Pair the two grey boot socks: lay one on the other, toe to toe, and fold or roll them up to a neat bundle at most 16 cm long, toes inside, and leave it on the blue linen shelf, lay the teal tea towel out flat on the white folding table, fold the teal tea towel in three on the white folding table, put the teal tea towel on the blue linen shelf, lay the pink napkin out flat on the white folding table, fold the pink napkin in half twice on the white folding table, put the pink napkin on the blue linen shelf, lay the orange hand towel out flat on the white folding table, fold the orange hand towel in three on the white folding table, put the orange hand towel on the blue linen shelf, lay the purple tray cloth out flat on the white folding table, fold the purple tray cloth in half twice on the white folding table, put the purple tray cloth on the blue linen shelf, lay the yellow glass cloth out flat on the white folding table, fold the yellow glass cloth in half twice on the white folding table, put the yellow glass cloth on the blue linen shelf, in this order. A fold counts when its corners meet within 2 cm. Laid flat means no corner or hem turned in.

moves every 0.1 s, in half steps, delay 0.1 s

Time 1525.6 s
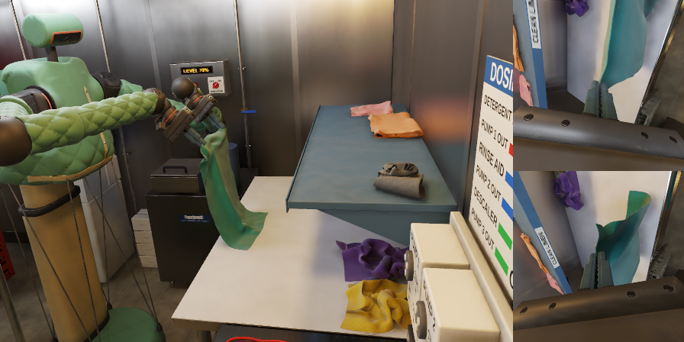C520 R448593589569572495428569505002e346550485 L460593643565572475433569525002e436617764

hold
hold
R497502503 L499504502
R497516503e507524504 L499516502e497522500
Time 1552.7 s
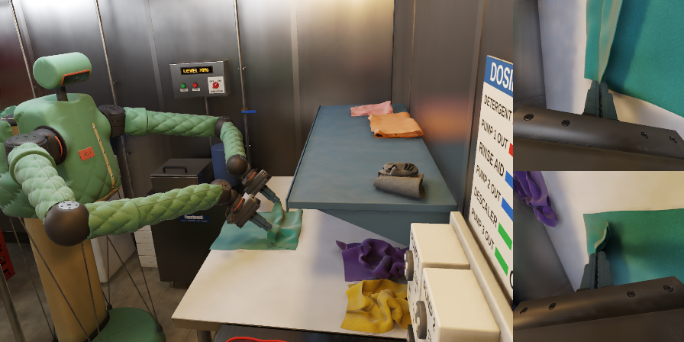C520 R498670577574567494433574505002e364611497 L507670631569567473437574523002e446622770

R478510507 L483510504
R476512506 L482512506
R479512506 L480510504
R480512504 L480510504
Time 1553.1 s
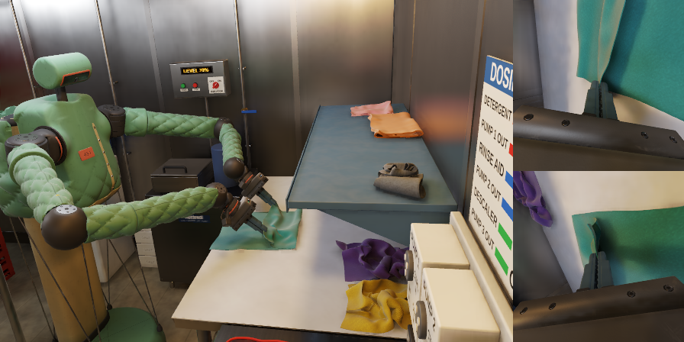C520 R494673578574567494433574505002e362613496 L504673632569567473437574524002e445623771

R480510504e506504505 L482510506
R482510506499500502500 L484512507
R483508504 L482510506
R483508504 L483508504
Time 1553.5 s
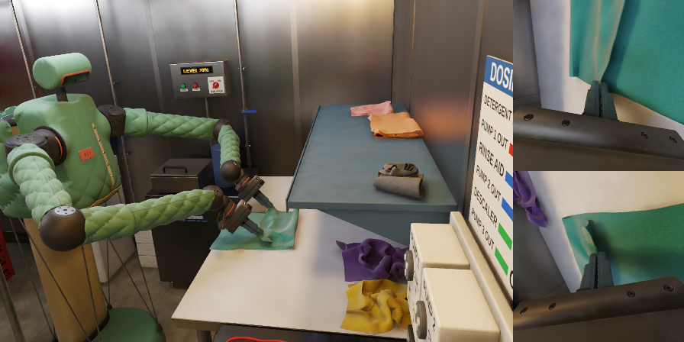C520 R490676579574567494433574505002e361613495 L500676633569567473437574524002e444625772

R483508504 L485506503
R483506504 L486506501
R487504502 L489504501
R493502502 L493502502
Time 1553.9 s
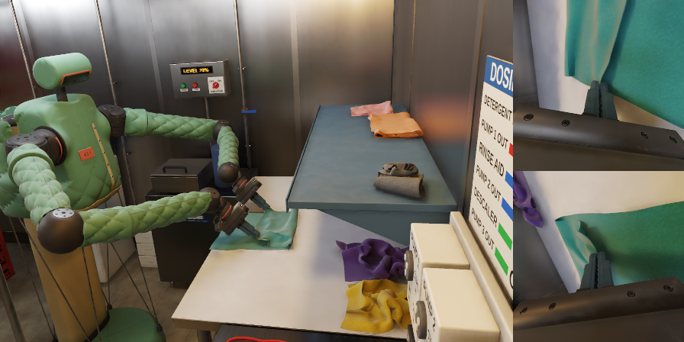C520 R487678580574567494433574505002e360615495 L497678634569567473437574524002e443627773

R496500502
R497498500 L497498500
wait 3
L497498500
R497498500 L499500502
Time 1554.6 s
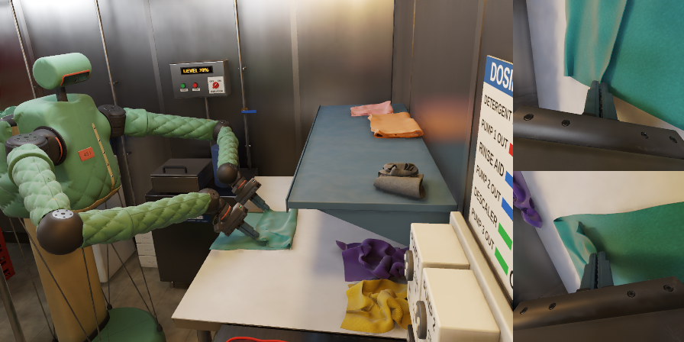C520 R486678580574567494433574505002e359615494 L497678634569567473437574524002e443627773

R497500500 L499502502
R497500500498500499514 L499500502500500500514
R499496502498500499507 L500496500500500500506
R502492501501500498517 L503492497501500498515
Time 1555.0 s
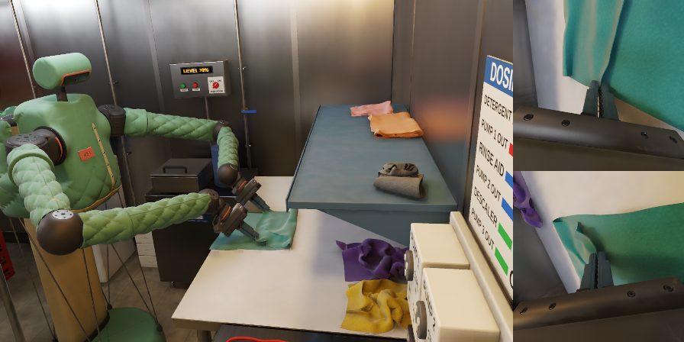C520 R486679580574567493433574505009e359616494 L497679634569567473437574524013e443628773

R506492500 L504492498e506494487
R510488498500500500514 L507486498500500500520
R507486501 L506486500
R503490503 L503492500
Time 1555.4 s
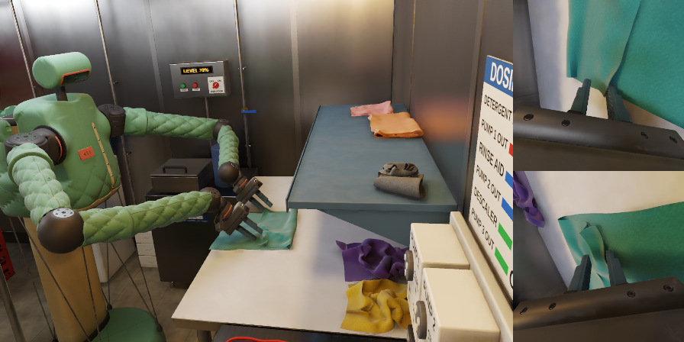C520 R488677579574567494433574505026e360615495 L499677633569567474437574524026e444626772

R495490503 L495492503
R483494504 L485494505
R472498505 L475496508
R465498504 L470496511
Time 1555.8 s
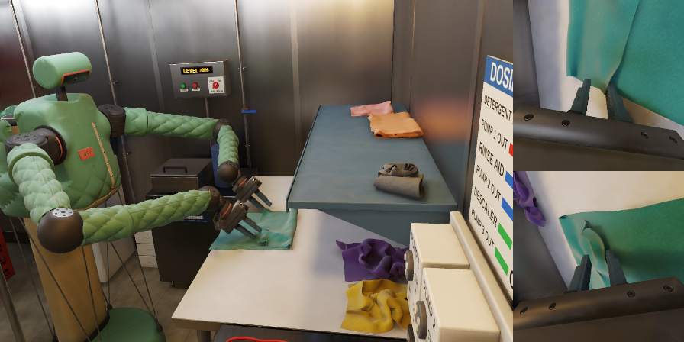C520 R486676580574567494433574505026e360614495 L497676634569567473437574524026e443626773

R466498503 L470498511
R470496501500500500503 L471496509500500500503
R474490499 L475490510
R475480492500500503510 L478480510500500503510
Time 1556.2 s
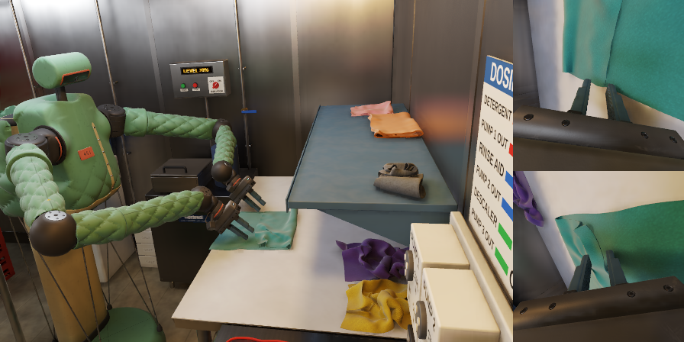C520 R480676580574567494433574505026e356615492 L491676636569567473438574524026e442626775

R473466485500500506500 L484466507502500504500
R470454483500500506507 L483456504503500505517e510474495
R474452481500500506500e488464487 L483454504503500505500
R480456480500500506503 L486456504502500507503
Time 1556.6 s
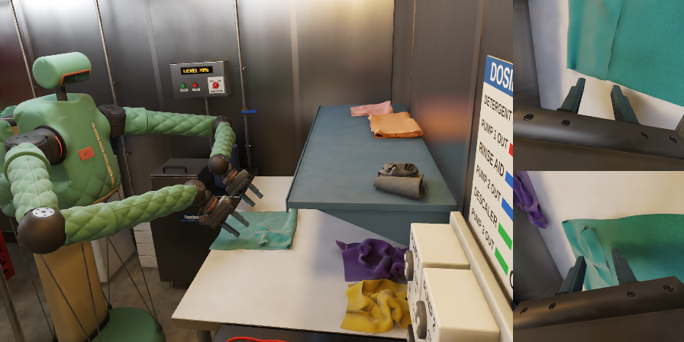C520 R474669577572569494431572505043e351611489 L487669638567569474435572525043e442623777

R485464484500500506500 L489462504
R488474490 L492472503500500503500
R493486496 L496486502
R497492500499500502500
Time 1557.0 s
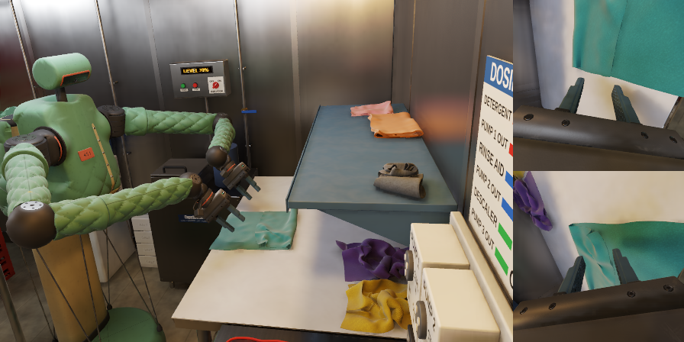C520 R471662574570572494429570506046e348605486 L485662638565572475433570525046e443619778

hold
hold
hold
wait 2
L497496503
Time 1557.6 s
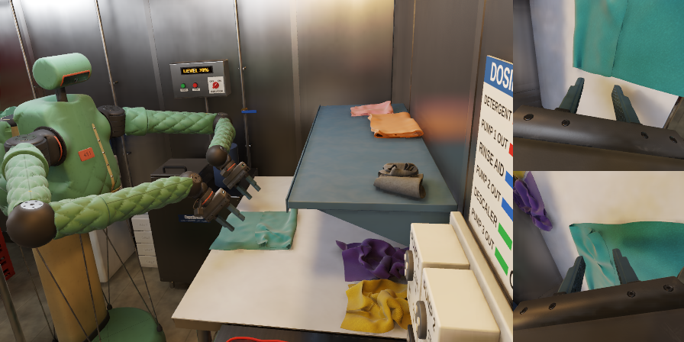C520 R471662574569572494428569505046e348604486 L486662638565572475433570525046e443619778

hold
hold
hold
R507498498501502498493
R518500494501502498477
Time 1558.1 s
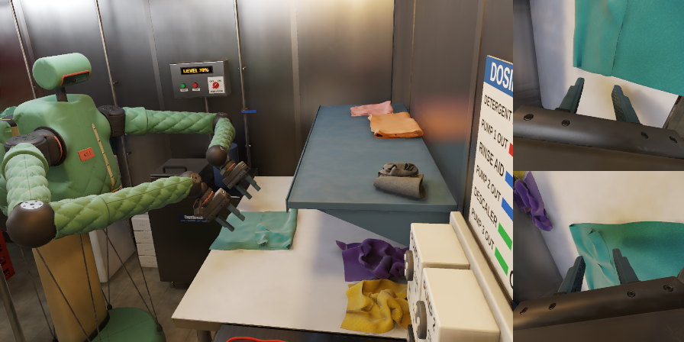C520 R472662574569572494428569505046e348604486 L485662638565572475433570525046e443619778

R533504492500502497500
R546504489500502497471
R553504490500504497500
R556504490500504497493e539508522
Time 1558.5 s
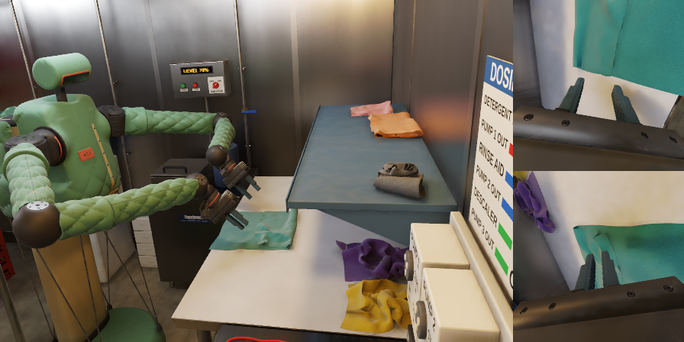C520 R479663572570571493429570507007e351606488 L485662638565572475433570525046e443619778

R553506490500502497500
R549506489
R547508491500500497500
R546510489
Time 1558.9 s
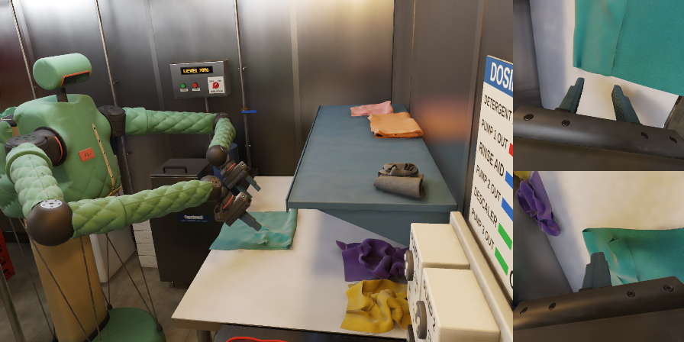C520 R491665569571570492430571508000e357607492 L486662638565572475433570525046e443619778

R547512491e536508526
R545510491
R536512494
R524516497
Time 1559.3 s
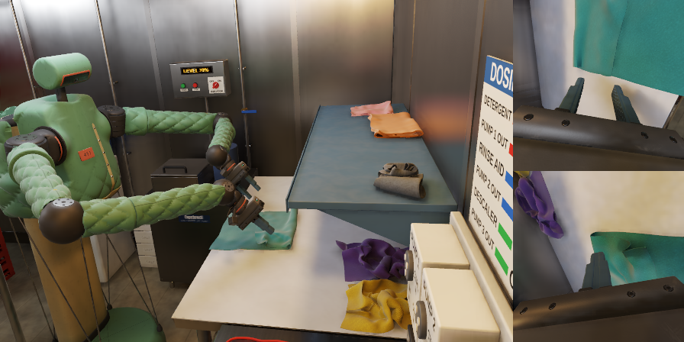C520 R502668567571570492431572508000e363608496 L486662638565572475433570525046e443619778

R511516496
R501518498
R496522499
R494526500
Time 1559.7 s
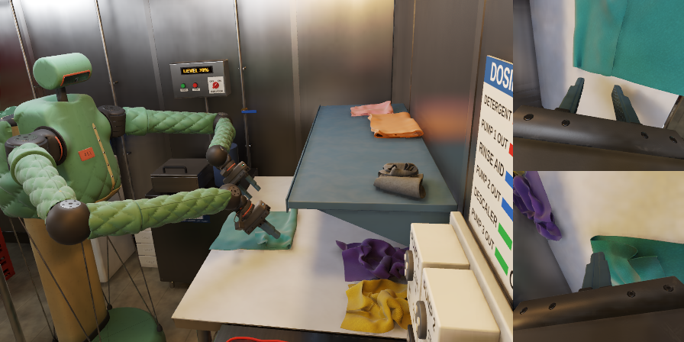C520 R505673566572569492431572508000e365611497 L486662638565572475433570525046e443619778

R494522500
R493514502
R489506504
R485500503
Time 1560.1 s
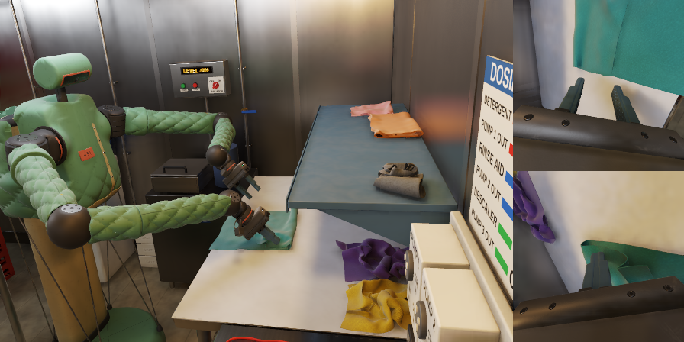C520 R505678566572569492431572508000e365614498 L486662638565572475433570525046e443619778

R480498502
R475496502e498500499
R469498505
R469498505
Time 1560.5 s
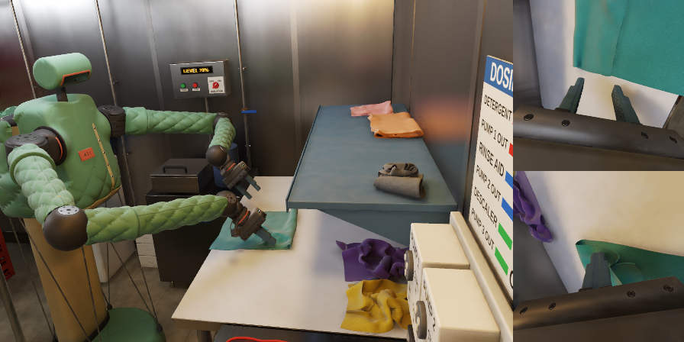C520 R501678567572569492431572508000e363614496 L485662638565572475433570525046e443619778

R471498507
R472496505
R472496502
R473498501
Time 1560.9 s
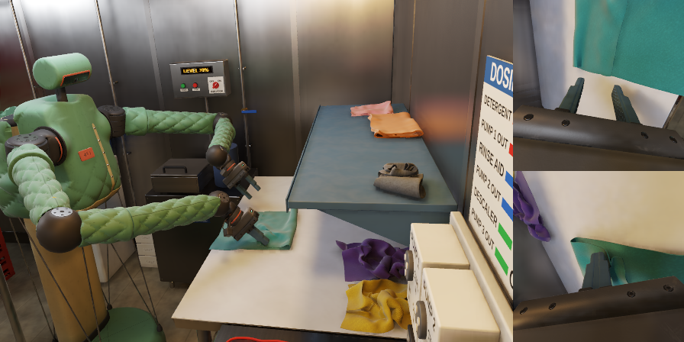C520 R495678568572569492431572508000e359614494 L486662638565572475433570525046e443619778

R473498501
R473498504
R476498503
R476498503
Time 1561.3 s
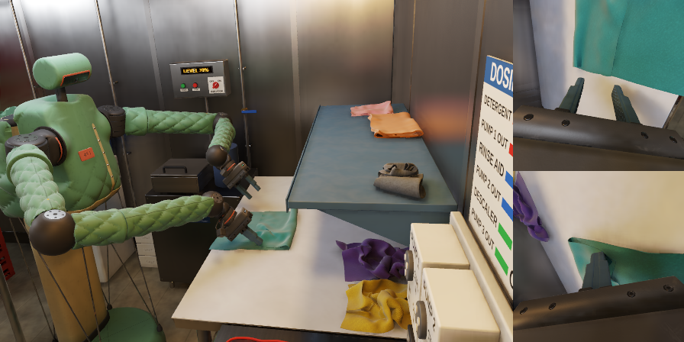C520 R489678568572569492431572508000e356614492 L485662638565572475433570525046e443619778

R479496503e500498500
R483496504
R489494504
R490492502
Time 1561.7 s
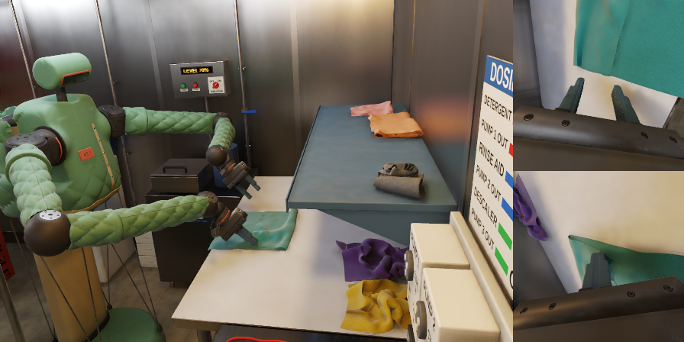C520 R485678569572569492431572508000e354614490 L485662638565572475433570525046e443619778

R493486502
R494482500
R493478502
R490474502
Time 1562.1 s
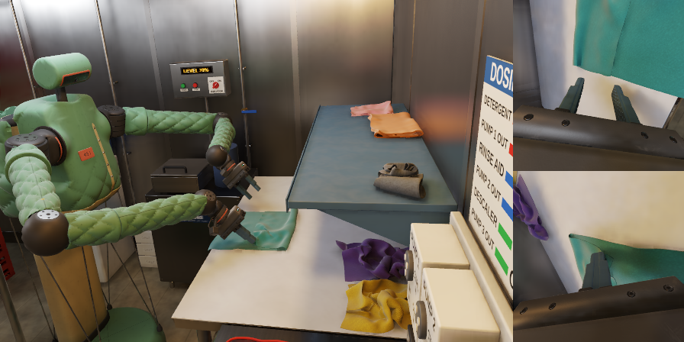C520 R484676569572569492431572508000e353613490 L486662638565572475433570525046e443619778

R479470503
R471468504502500501500
R459462507
R455460509500500503500
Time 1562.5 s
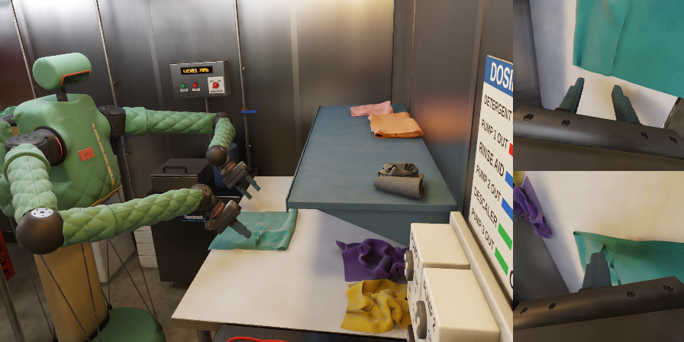C520 R480670569571570492431572508000e350610488 L486662638565572475433570525046e443619778

R459466507e491480492
R471476507
R483484504
hold
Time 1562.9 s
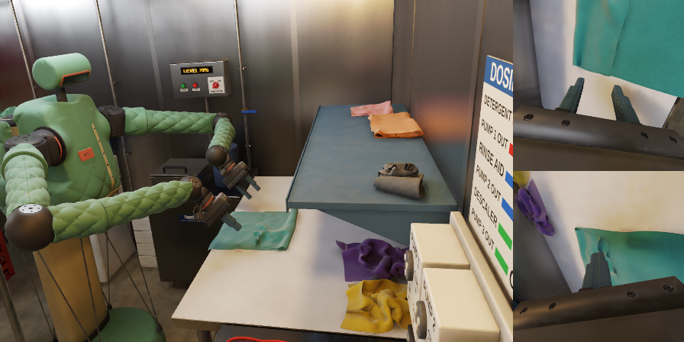C520 R472664571571570492430571508000e346606485 L485662638565572475433570525046e443619778

hold
hold
hold
R503500503 L497500495500500500493
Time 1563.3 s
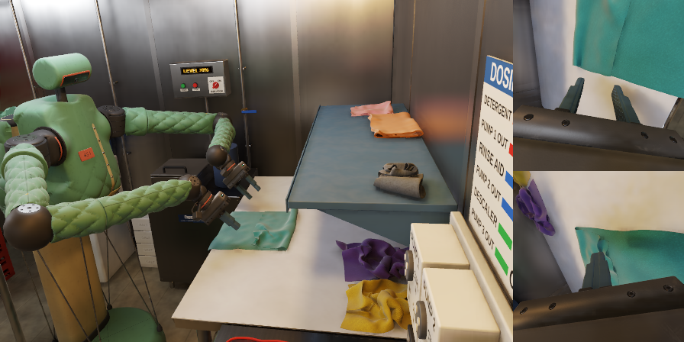C520 R471663571570571492430571508000e346606485 L486662638565572475433570525046e443619778

R509502505499500502500 L496504489502500501477
R516506506500500503500 L494510479
R520510507500500503500 L492514472502502501464e512508468
R525512508500500503500 L489516470
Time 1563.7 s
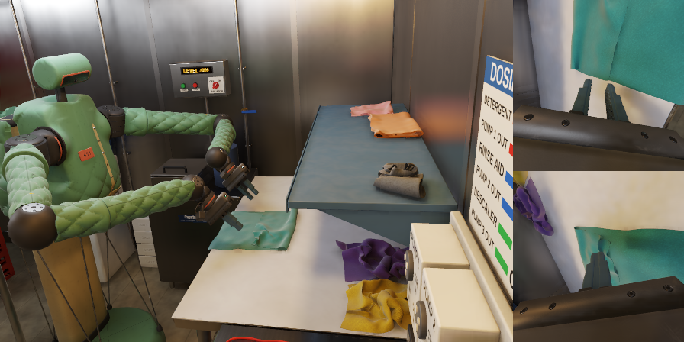C520 R474665572569572492429570508000e348606486 L485664635564572475433569526013e444620775

R528514511500500503500 L488518468499504502493
R525516511500500503500 L486522473500504503500
R523514509 L490522478
R519514508499500502500 L491524482502502501500
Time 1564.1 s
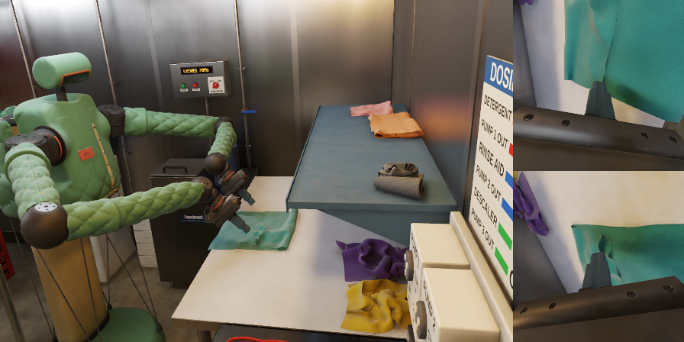C520 R480669573568573492427568509000e354608490 L483669628563573474432568528000e446622769

R515518507 L492524485500504500500
R513520506 L493522489500504500500
R512522502502502501500 L495522490
R509522502 L495520490500502503500
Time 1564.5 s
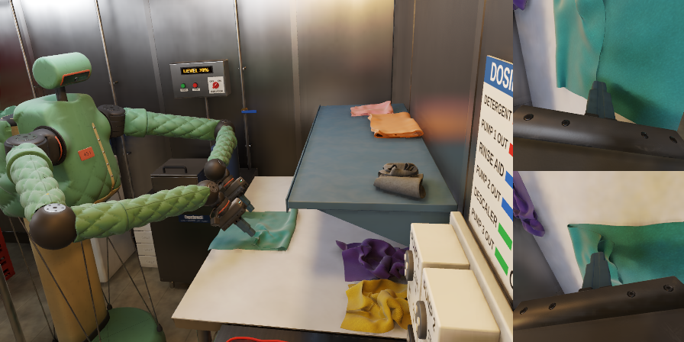C520 R484673574567574492427568508000e357610492 L482674625562574473432567530000e446625766

R509520502499500502500 L495520493500504503500
R506512502 L495514496
R503506503 L496508499e502502491
L497502500
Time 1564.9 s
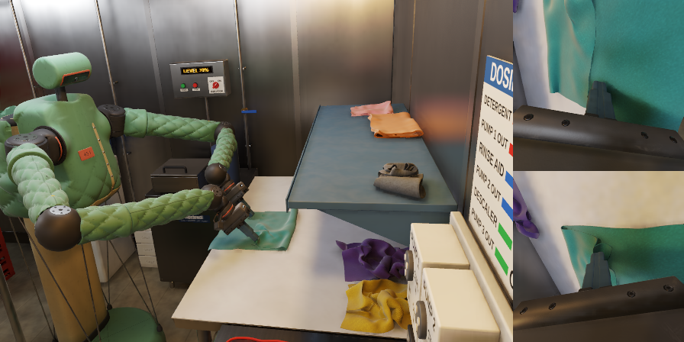C520 R486678575566574492426567509000e359612494 L481679624560575472432566531000e446627765

hold
hold
hold
L499498502
L499502502
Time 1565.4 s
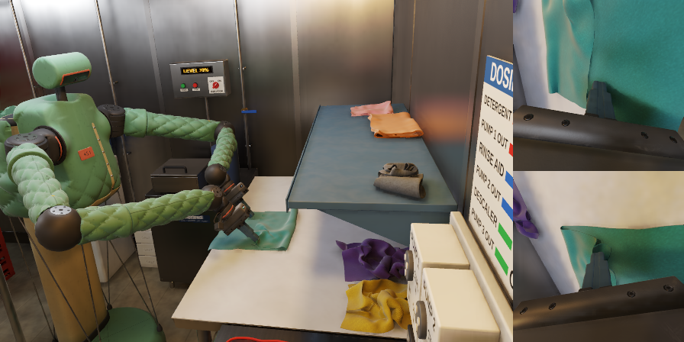C520 R486678575566574492426567509000e359612494 L481679624560575472432566531000e446627764

L497504500
L497504500
L499504502
L499506502
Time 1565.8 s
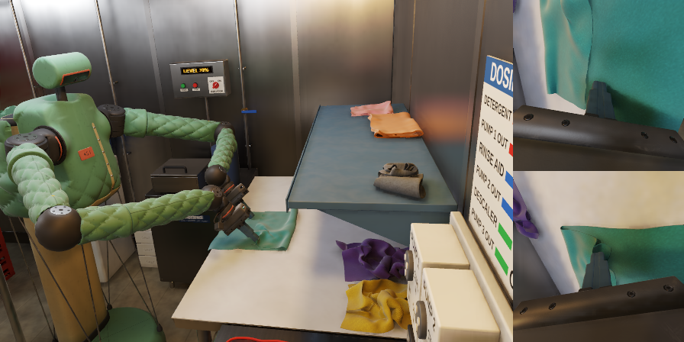C520 R486678575566574492426567509000e359612494 L481680623560575472432567531000e446628764

L499508502
hold
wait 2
R499498502
R499500502
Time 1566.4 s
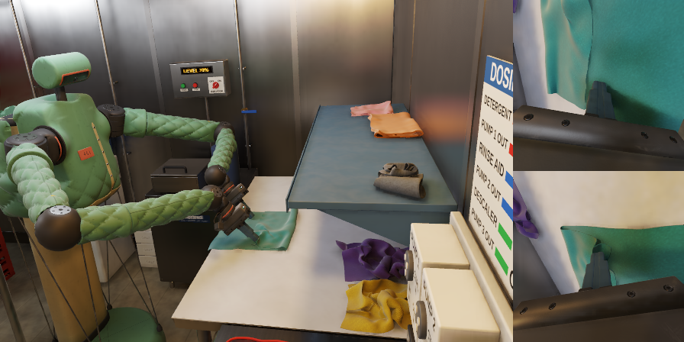C520 R486678575566574492426567509000e359612494 L481680623561574472433567531000e446628764

L499506502
R497500500
L499504502
R497500500
